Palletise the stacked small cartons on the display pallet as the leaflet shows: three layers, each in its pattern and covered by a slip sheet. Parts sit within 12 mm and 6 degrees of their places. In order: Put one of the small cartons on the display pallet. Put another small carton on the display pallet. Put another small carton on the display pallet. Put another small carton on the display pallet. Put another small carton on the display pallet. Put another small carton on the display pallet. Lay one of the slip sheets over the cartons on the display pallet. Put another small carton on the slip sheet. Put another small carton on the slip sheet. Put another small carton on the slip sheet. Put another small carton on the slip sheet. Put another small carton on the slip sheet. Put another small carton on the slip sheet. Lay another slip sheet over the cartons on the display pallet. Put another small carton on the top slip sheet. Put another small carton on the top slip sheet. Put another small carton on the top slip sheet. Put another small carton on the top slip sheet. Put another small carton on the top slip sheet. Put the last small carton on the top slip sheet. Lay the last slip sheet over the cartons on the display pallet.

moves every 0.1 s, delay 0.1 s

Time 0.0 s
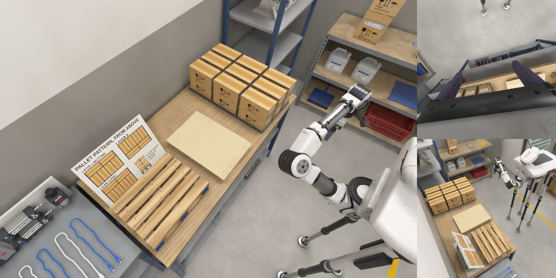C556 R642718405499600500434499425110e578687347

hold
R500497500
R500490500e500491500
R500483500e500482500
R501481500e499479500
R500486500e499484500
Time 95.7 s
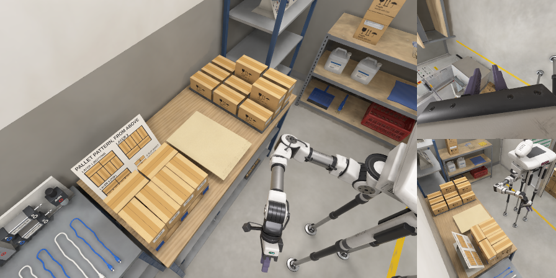C556 R552740270492577436511564576026e589721387

R499489496480497499500e509509520
R496485498477498500500e511512523
R492481503475500501500e513513525
R487477508474504502500e515513526
R480474514473508503500
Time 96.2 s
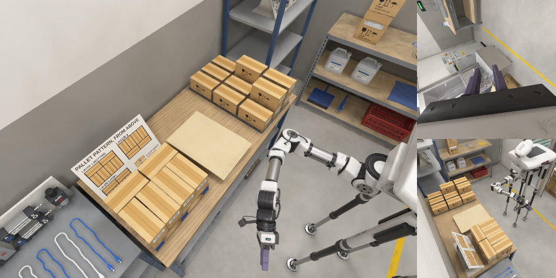C556 R550733270494547412509588546026e594726398

R474471522472511504500e518515528
R467471531472516504500e522508529
R460473543474521504500e525510530
R456478554476525504500e526518528
R452485566478530504500
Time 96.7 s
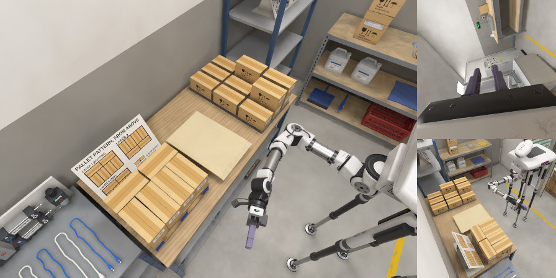C556 R531717289461496408506600493026e607734415

R452495576481533502500e527518523
R454504586485536499500e529516523
R458515594489538496500e530514522
R467526599493539494500e530515519
R477535601496539491500e530515517
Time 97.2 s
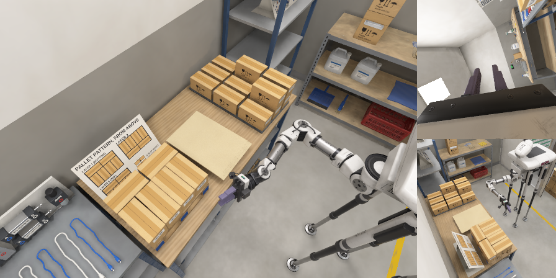C556 R511720329418479447496595470026e619741424

R488545600498538487500e530515515
R499552596500535484500e529513513
R510555590502533482500e528512511
R519556582504530480500e526512509
R527556572504527479500e524511507
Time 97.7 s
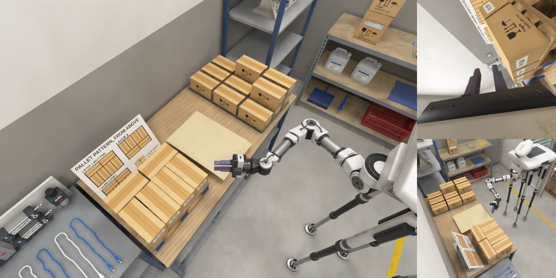C556 R509745379400504507502596471026e635749432

R532553562504523479500e523510506
R535548552503520479500e520508505
R536543544503517480500e518508504
R534537535502514482500e515506503
R530530527502511485500e512505502
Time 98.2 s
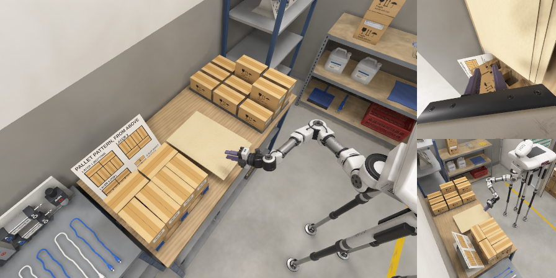C556 R527771407417537542527592472026e648754435

R525523520502508487500e509504501
R520517513501506490500e507503501
R513511508500504494500e504502500
R506506503500502497500e502502500
hold
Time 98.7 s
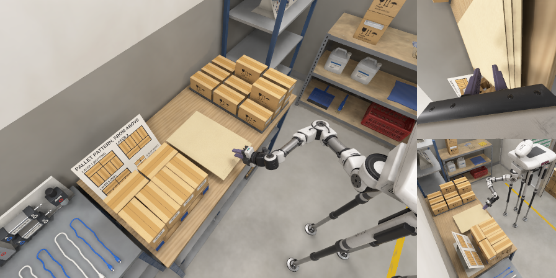C556 R538781416431550552540587470026e653757436

R500500500
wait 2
R497506501
R495513502
R494517503
R494515504
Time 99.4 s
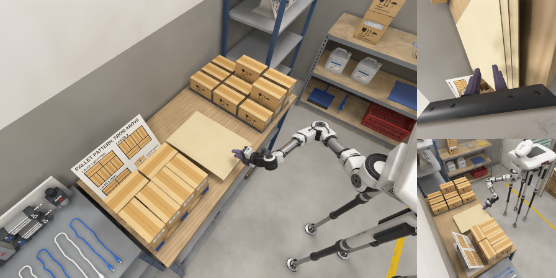C556 R537785416431550552540587470026e653759435

R496512502
R499509501
hold
R500501500
hold
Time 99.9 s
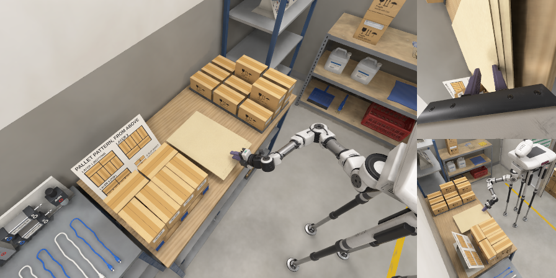C556 R535789417431550552540587470026e653761434

hold
R500501500
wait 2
R505502496
R510502492
R515502489
R518501487e507501501
R519501486e507501501
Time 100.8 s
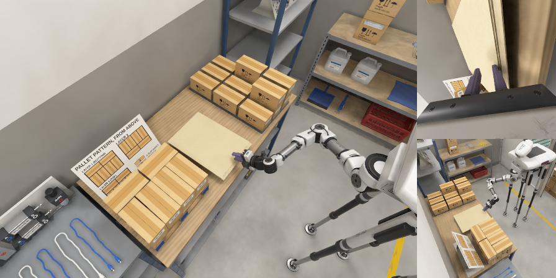C556 R540789414431550552539587470026e655762434

R519501486e506502500
R516502487
R513501490
R508498494
R506496496
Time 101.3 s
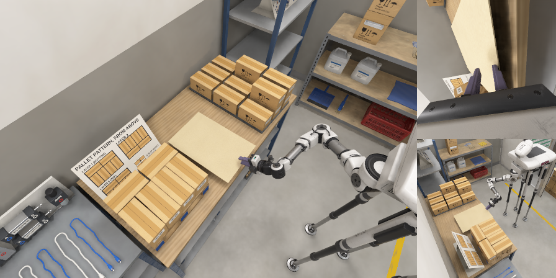C556 R547790408431550552540587470026e658763434

R510497493
R515500489
R512508490
R506515496
R501518500
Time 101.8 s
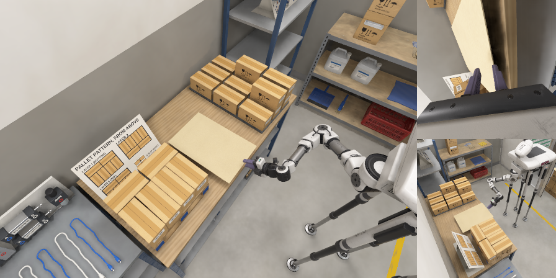C556 R553791403431550552540587470026e660765434

R499515501
R499509500
hold
R500501500
hold
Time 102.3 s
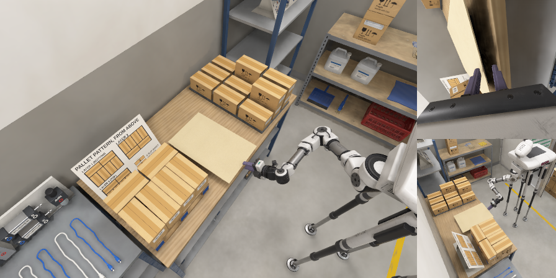C556 R553796404431550552540587470026e661767433

R499500501
R495500504
R491500507
R490500507500499500500e496494502
R492500506
R496500503
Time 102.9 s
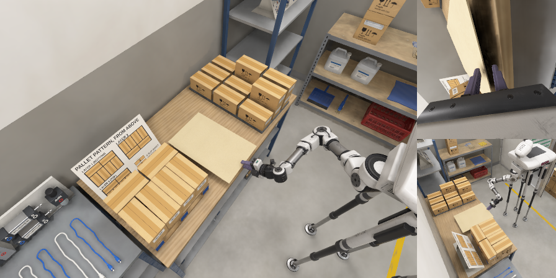C556 R550796406431550552540587470026e660766433

hold
hold
R500500500500500500474
hold
hold
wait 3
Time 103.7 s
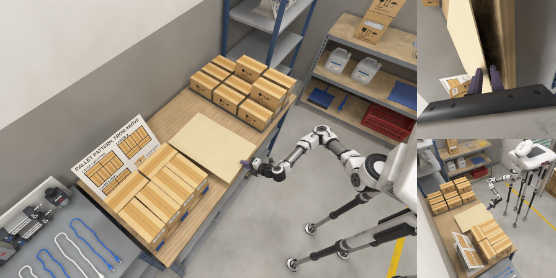C556 R549796407430550552540587470012e659765434

hold
hold
R500497500502500501500
R499490500505500506500
R498482501508500510500
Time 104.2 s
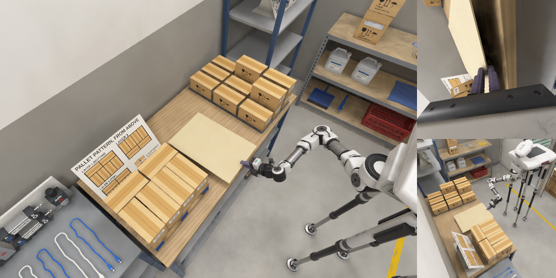C556 R549795407429546553537589472009e660766434

R498477502510500513500
R498473502511500514500
R497470502511500514500
R497470502509500511500
R499472502
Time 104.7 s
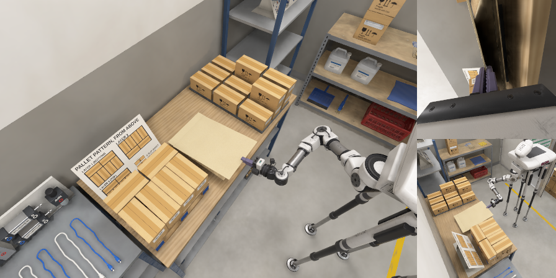C556 R547781408421516559513599490002e660765434

R505471507501499502500e509483508
R514468516500497501500
R521467524500493501500
R525467528500488501500
R527469527500485502500
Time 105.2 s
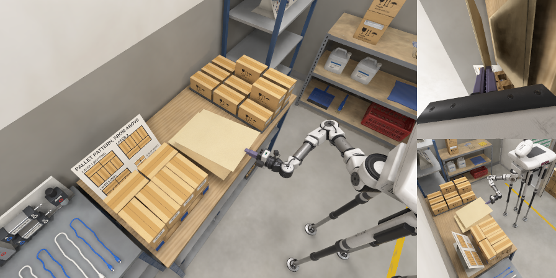C556 R554766415416513553511599493002e678752439

R526471524500483502500
R525471521500482502500
R525470519500482502500
R525467515499483502500
R524464510500483502500
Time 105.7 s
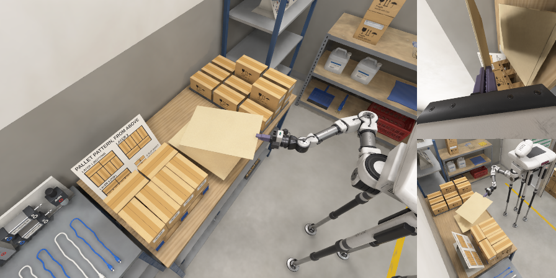C556 R566751425404510528510599495002e708735433

R520460503500482502500
R516458495500482502500
R510457487500482502500
R502458480500482502500
R494459477499482503500
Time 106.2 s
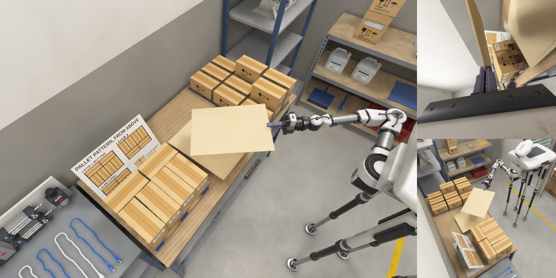C556 R575731424400508496508600498002e724719424

R487461477499482503500
R482465476500482502500
R477471474500482502500
R478482468499483502500
R482495462499483503500
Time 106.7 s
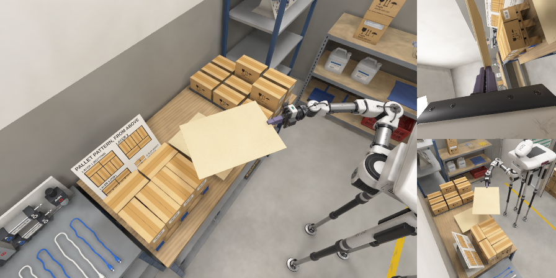C556 R569712412407505463506600500002e713712429

R490508458499483502500
R497517456500482502500
R503522456500482502500
R506525456499482502500
R508527458499484501500
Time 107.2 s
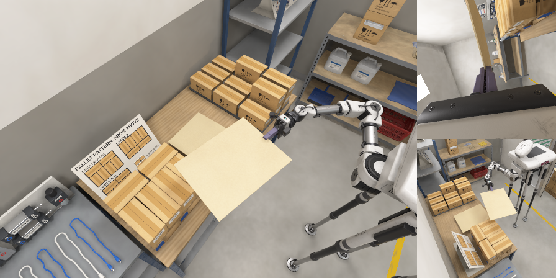C556 R564717388426502433502600501002e697723438

R509527459500487501500
R509524465500492501500
R507519473500496501500
R505512484500498500500
R503506493
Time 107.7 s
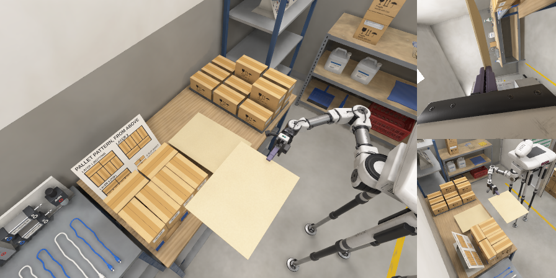C556 R568729371438500422500600500002e692732439

hold
hold
hold
R500499500499500501500
B501500500
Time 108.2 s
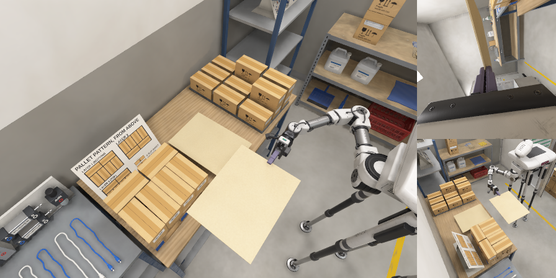C556 R569730370438500421500600500002e692732439

R500500500 B505502500
B513505500
B523510500
B533514500
B542518501
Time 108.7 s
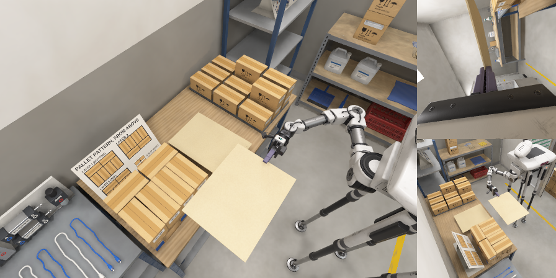C556 R562730372438500421500600500002e687732440

B549521501
B555523501
B560525500
B563526500
B565527500
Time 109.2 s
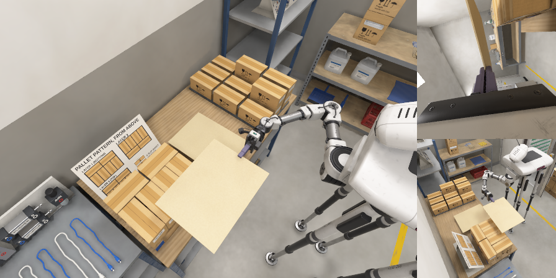C556 R533730379438500421500600500002e660732448

B565527501
B564527501
B562526501
B557524500
B552522500
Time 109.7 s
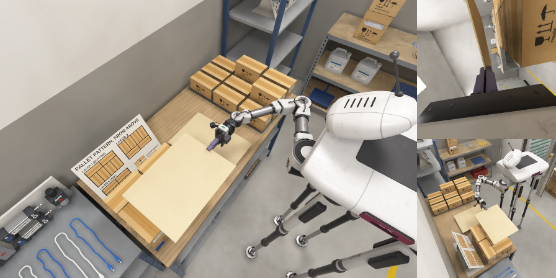C556 R495730389439500421500600500002e618732459

B545519500
B537516501
B527512501
B518508500
B509503500
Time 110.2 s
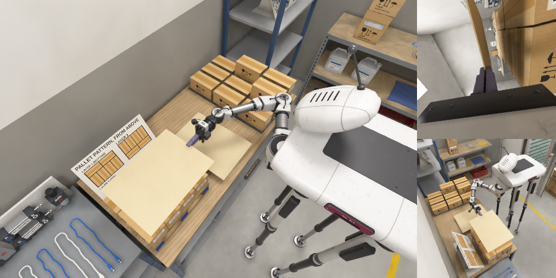C556 R476730394439500421500600500002e599732464

hold
hold
hold
hold
hold
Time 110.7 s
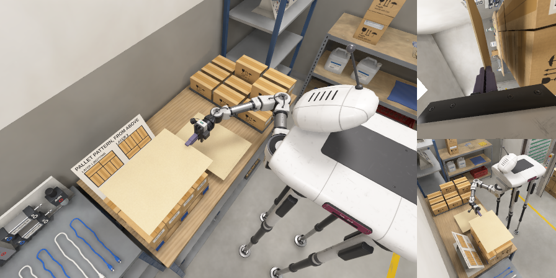C556 R476730394439500421500600500002e599732464

hold
hold
R499510500
R499521500
R498532500
R498538500
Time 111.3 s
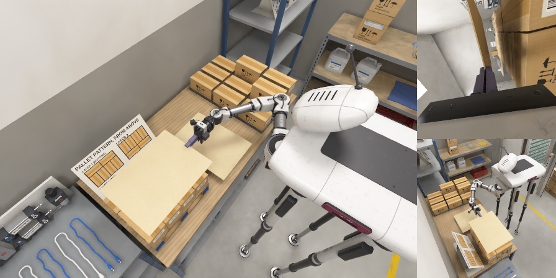C556 R475734394439500421500600500002e599735464

R498540499
R499537499
R500529500
R500520500500501499518
R500510500
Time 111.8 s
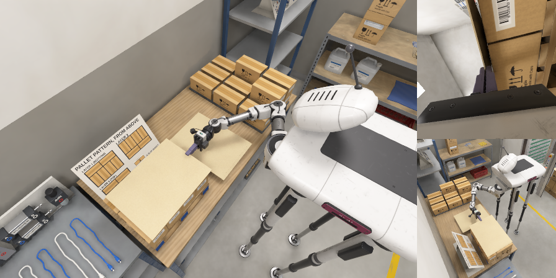C556 R474754394439499421500600499002e598748463

R500504500500500500500
hold
hold
hold
R501499500
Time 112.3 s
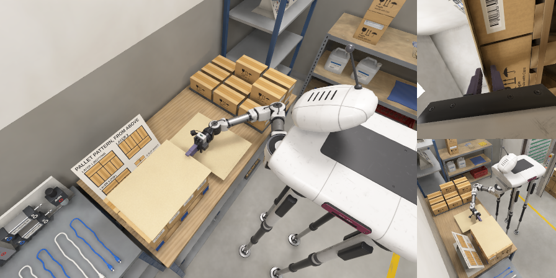C556 R474755394438499421500600499020e598749462

R503499503
R505499506
R507498509
R507496510
R505492508
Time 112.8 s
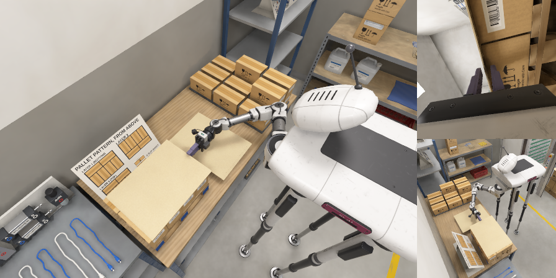C556 R477755397438499421500600499020e602748462

R502490503
R498492497
R495497493
R493500491
R493500490
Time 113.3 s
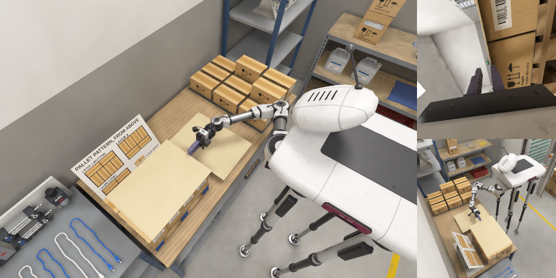C556 R477751397438500421500600500020e601746462

R494500492
R496500496
hold
hold
hold
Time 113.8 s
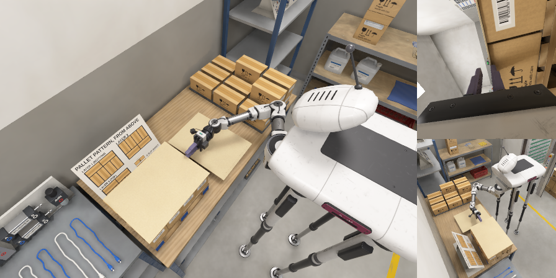C556 R474751394438499421500600499020e598746463

R499500498
R498500497
R501498501
R505496507
R511496514501500500500
R517497519501500499540
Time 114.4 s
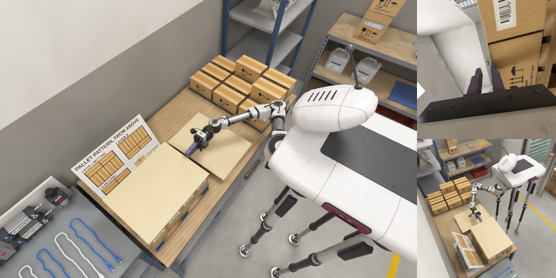C556 R475750395438500421500600500020e600745463

R525497527503501498540
R532496533506501496540e537470491
R537496539510500493540e539454489
R540496542513500490540e536446485
R541496543515501489540e535444480
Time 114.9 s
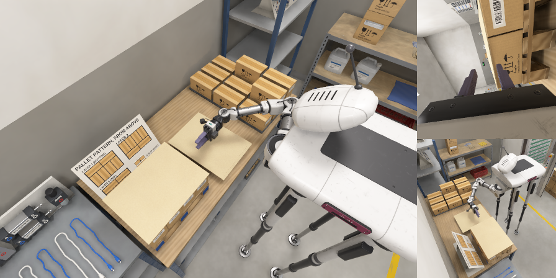C556 R489749409438510422506599508051e615734459

R542497542516501488540e530445477
R542497542516501488527e524449475
R542497543516500488500e520453474
R543496543516500488500e517460474
R544496543516501488500e517478478
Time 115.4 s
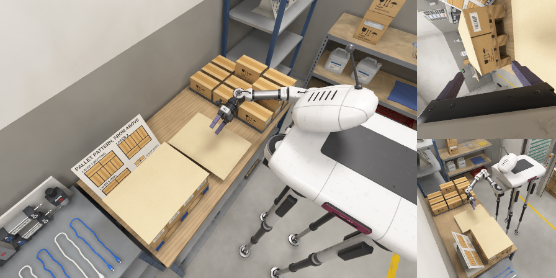C556 R510748431442543431526590535107e630707446

R544497543517501488500e519494482
R545497543517501488500e516501486
R545497544516501487500e512497487
R545497543516501487500e509496489
R545497543516500488500e508496490
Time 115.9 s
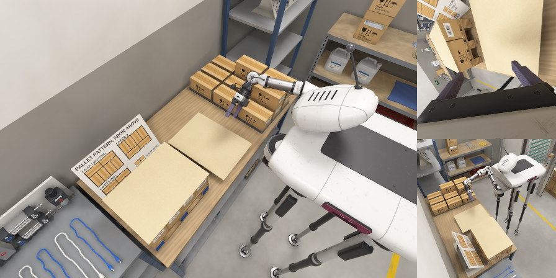C556 R534746453453572450545569557107e639701436

R545497544517500488500e508500492
R545497545517501487500e505500494
R544496546517501487500
R543496547516501488500e502496496
R543496548516501488500e502500498
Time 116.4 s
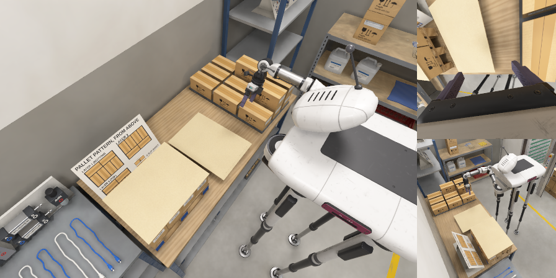C556 R559744478473593477559535573107e643699431

R542497548516501488500e500499499
R542497549516501488500
R541498548513500490500
R541500546510500493500
R539502541506500496500
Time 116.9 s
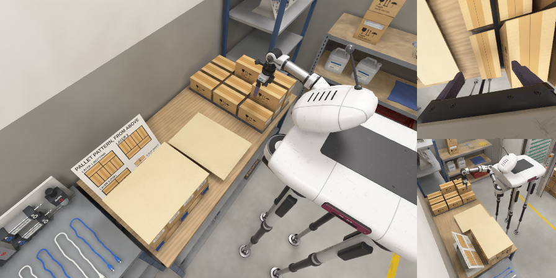C556 R579742499489599500563507577107e642698431

R536503535503500498500
R529503527
R521503520501500499500
R511502511
hold
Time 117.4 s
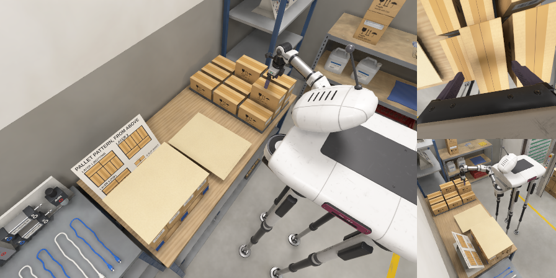C556 R596744516493600505564500577107e641701434

hold
hold
R498510498
R497520495
R498526496
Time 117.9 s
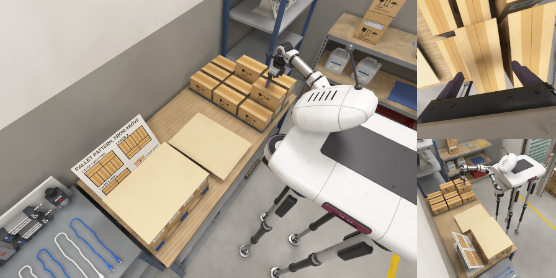C556 R596746516494600506564500577107e642702434

R499525498
R499521500
R499515500
R500508500
hold
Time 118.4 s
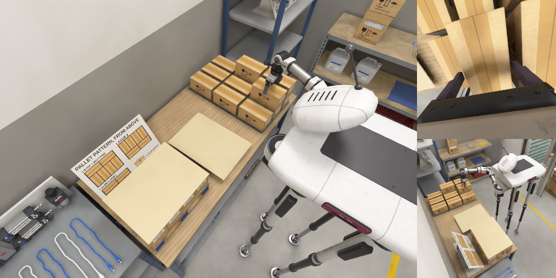C556 R596757515493600506564500577107e644707434

hold
R500500500500500500484
hold
hold
hold
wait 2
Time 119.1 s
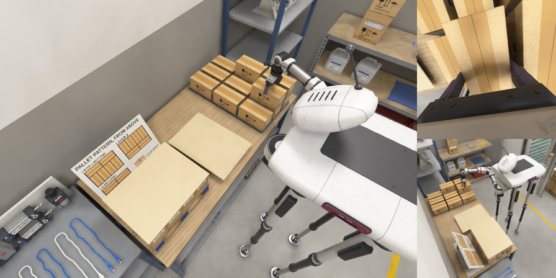C556 R596757515493600506564500577096e644707434

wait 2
R498491498500500500495
R495482494
R487479483500499500500
R477482471500498500500
R470485462500496500500
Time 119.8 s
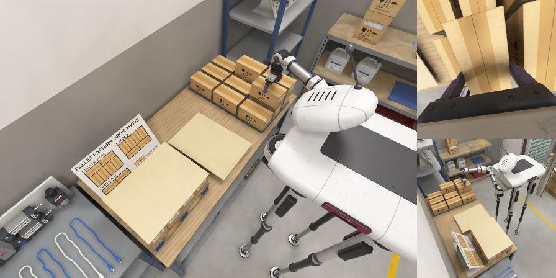C556 R593752512493600506563500577095e644704432

R465486457499494501500
R464487454499491501500
R464487454500488500500
R464488453500486500500
R463489453499485500500e499501503
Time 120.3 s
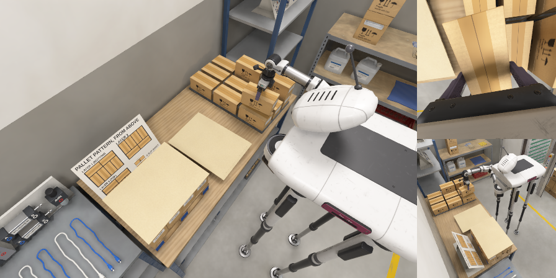C556 R576745490493600505553499585095e646698426

R463489453499485501500e496508510
R463489454499485501500e494505511
R463489454499485501500
R463488453500485500500
R463489453500485500500
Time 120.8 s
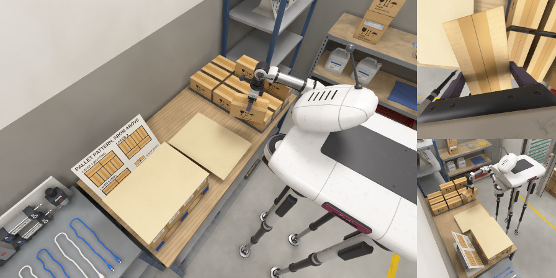C556 R555739464492600503526500596095e642696431

R463489453499484500500
R463489452499484501500e474501526
R463489452499485501500e470501528
R464490452499485501500e465495525
R464490452500485500500e457497528
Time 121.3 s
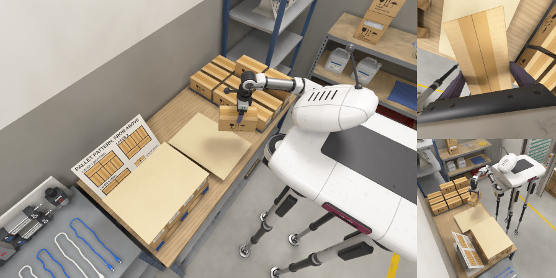C556 R537734440491600500499500600095e628693442

R464490452500485500500e451495527
R463490452499485500500e445495526
R464491452499485501500e441494522
R464492452500485501500e435498520
R465492452500485500500e431496514
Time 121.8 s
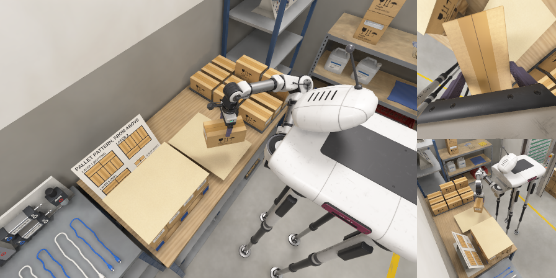C556 R520729417492600498475500597095e606691453

R465493451500485500500e427498509
R465494451499485500500e427498502
R464495452499485501500e426502497
R464495452500485501500e427502490
R465496452500485500500e431500483
